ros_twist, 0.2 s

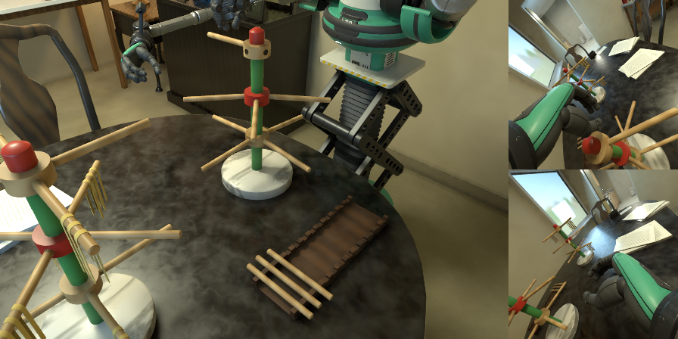R 638 -249 220, -11 96 -27, 99 11 1, 30, tips 15 24 124, 24 69 126, 6 69 125, -10 40 67, -21 39 59. L 566 37 403, 18 2 -98, -98 -6 -18, 16, tips 15 -32 124, 24 -62 125, 6 -63 125, -9 -40 66, -21 -39 59. Base. Camera 1019 674 627, -50 -61 -61, -78 63 0

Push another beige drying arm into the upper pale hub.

right_twist: {linear: {x: 0.000, y: 0.000, z: 0.000}, angular: {x: 0.00, y: 0.00, z: 0.00}}
right_gripper: {position: 0.030}
right_thumb: {thumb_x: 0.000, thumb_y: 0.000, thumb_z: 0.000}
right_index: {index_x: 0.000, index_y: 0.000, index_z: 0.000}
right_middle: {middle_x: 0.000, middle_y: 0.000, middle_z: 0.000}
right_ring: {ring_x: 0.000, ring_y: 0.000, ring_z: 0.000}
right_little: {little_x: 0.000, little_y: 0.000, little_z: 0.000}
left_twist: {linear: {x: 0.145, y: 0.181, z: -0.069}, angular: {x: 0.00, y: -0.05, z: 0.03}}
left_gripper: {position: 0.015}
left_thumb: {thumb_x: 0.000, thumb_y: 0.011, thumb_z: 0.004}
left_index: {index_x: 0.001, index_y: -0.011, index_z: 0.001}
left_middle: {middle_x: -0.003, middle_y: -0.005, middle_z: 0.003}
left_ring: {ring_x: -0.004, ring_y: 0.000, ring_z: 0.005}
left_little: {little_x: 0.000, little_y: 0.000, little_z: 0.000}
cmd_vel: {linear: {x: 0.000, y: 0.000}, angular: {z: 0.00}}
